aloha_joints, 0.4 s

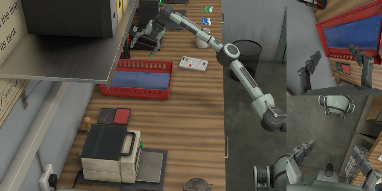R joints 147 4 -114 61 148 -105 52, 481 29 242, 0 0 -100, 0 100 0, 116. L joints 122 32 62 36 -106 -88 102, 408 826 198, 1 50 -87, 0 -87 -50, 94. Torso joints 174. Camera -1293 550 1256, 78 13 -61, 14 -99 -3
[2.131, 0.556, 1.083, 0.623, -1.843, -1.530, 1.779, 0.81, 2.574, 0.067, -1.998, 1.067, 2.582, -1.831, 0.909, 1.00, 0.174]

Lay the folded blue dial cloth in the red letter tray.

[2.254, 0.541, 1.066, 0.517, -1.904, -1.742, 1.829, 1.00, 2.574, 0.068, -1.998, 1.069, 2.582, -1.830, 0.909, 1.00, 0.174]
